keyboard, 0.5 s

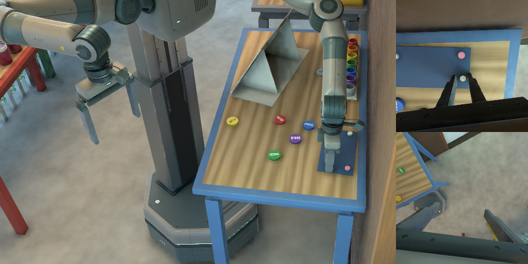R -323 898 1039, 0 100 0, -74 0 -68, 128. L 304 1338 1246, 0 100 0, -12 0 -99, 30. Base. Camera 1356, -8 67 74, 99 11 0

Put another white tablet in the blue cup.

L> d2 r8 w4 x30
